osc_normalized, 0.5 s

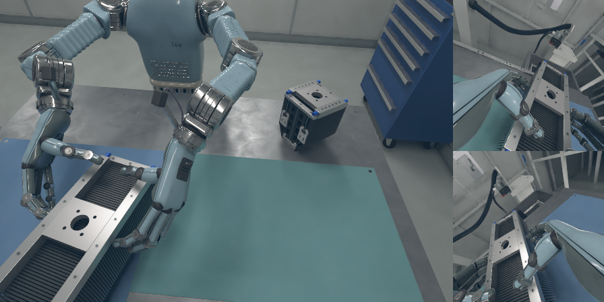R 799 -26 168, 31 86 -42, 78 -48 -41, 108, tips 16 23 126, 25 155 127, 6 155 127, -11 156 122, -28 156 103. L 830 88 167, -4 -88 -47, -91 -16 38, 108, tips 16 -23 126, 25 -156 127, 7 -155 127, -11 -156 122, -28 -156 103. Camera 1103 283 622, -69 -3 -72, -8 100 3

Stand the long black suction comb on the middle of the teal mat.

[-0.017, 0.172, 0.017, 0.060, -0.014, 0.117, -0.98, 0.000, 0.000, 0.000, -0.004, -0.007, 0.002, 0.000, 0.000, 0.000, 0.000, 0.000, 0.000, 0.000, 0.000, 0.000, -0.054, -0.173, 0.018, -0.063, 0.013, -0.116, -0.97, 0.000, 0.000, 0.000, 0.001, 0.007, 0.006, 0.000, 0.000, 0.000, 0.000, 0.000, 0.000, 0.000, 0.000, 0.000]
